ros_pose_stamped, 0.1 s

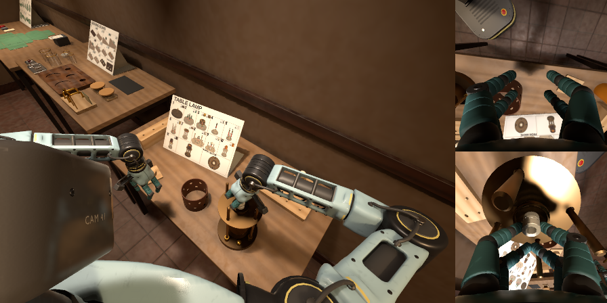R 431 -176 234, 23 17 -96, -60 80 0, 20, tips 18 -18 131, 19 19 131, -19 6 127, -19 -6 127. L 478 157 195, 1 2 -100, 54 84 2, 45, tips 19 31 131, 19 -30 131, -19 -31 131, -19 31 131. Base. Camera 55 -135 857, 69 0 -72, 2 -100 2
right_pose: {position: {x: 0.4311, y: -0.1761, z: 0.2338}, orientation: {x: -0.312, y: 0.939, z: 0.047, w: 0.139}}
right_gripper: {position: 0.0202}
right_thumb: {thumb_x: 0.0184, thumb_y: -0.0178, thumb_z: 0.1307}
right_index: {index_x: 0.0186, index_y: 0.0186, index_z: 0.1306}
right_middle: {middle_x: -0.0186, middle_y: 0.0058, middle_z: 0.1274}
right_ring: {ring_x: -0.0186, ring_y: -0.0059, ring_z: 0.1275}
left_pose: {position: {x: 0.4785, y: 0.1571, z: 0.1948}, orientation: {x: 0.281, y: 0.960, z: 0.011, w: 0.004}}
left_gripper: {position: 0.0454}
left_thumb: {thumb_x: 0.0189, thumb_y: 0.0312, thumb_z: 0.1311}
left_index: {index_x: 0.0186, index_y: -0.0305, index_z: 0.1307}
left_middle: {middle_x: -0.0186, middle_y: -0.0309, middle_z: 0.1313}
left_ring: {ring_x: -0.0186, ring_y: 0.0305, ring_z: 0.1311}
base: {forward: 0.0000, left: 0.0000, turn_left: 0.000}

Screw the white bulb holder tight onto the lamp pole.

right_pose: {position: {x: 0.4347, y: -0.1844, z: 0.2333}, orientation: {x: -0.050, y: 0.987, z: 0.008, w: 0.150}}
right_gripper: {position: 0.0053}
right_thumb: {thumb_x: 0.0188, thumb_y: -0.0050, thumb_z: 0.1262}
right_index: {index_x: 0.0186, index_y: -0.0014, index_z: 0.1227}
right_middle: {middle_x: -0.0186, middle_y: -0.0026, middle_z: 0.1226}
right_ring: {ring_x: -0.0186, ring_y: 0.0025, ring_z: 0.1227}
left_pose: {position: {x: 0.4786, y: 0.1570, z: 0.1946}, orientation: {x: 0.281, y: 0.960, z: 0.011, w: 0.004}}
left_gripper: {position: 0.0456}
left_thumb: {thumb_x: 0.0189, thumb_y: 0.0303, thumb_z: 0.1313}
left_index: {index_x: 0.0186, index_y: -0.0302, index_z: 0.1307}
left_middle: {middle_x: -0.0186, middle_y: -0.0303, middle_z: 0.1314}
left_ring: {ring_x: -0.0186, ring_y: 0.0309, ring_z: 0.1312}
base: {forward: 0.0002, left: 0.0000, turn_left: 0.000}
